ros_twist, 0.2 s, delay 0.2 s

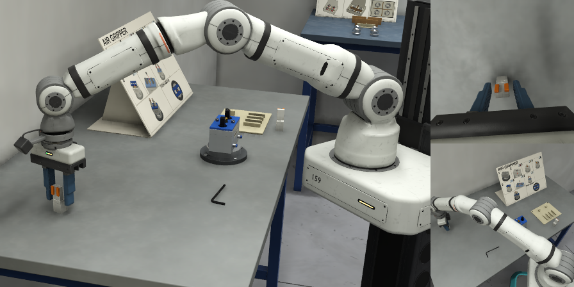R 730 -248 35, 0 0 -100, 40 -91 0, 40. Base. Camera 1235 954 681, -56 -74 -37, -81 59 4

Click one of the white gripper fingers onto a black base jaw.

twist: {linear: {x: 0.000, y: 0.001, z: -0.003}, angular: {x: 0.00, y: 0.00, z: 0.00}}
gripper: {position: 0.040}
cmd_vel: {linear: {x: 0.000, y: 0.000}, angular: {z: 0.00}}
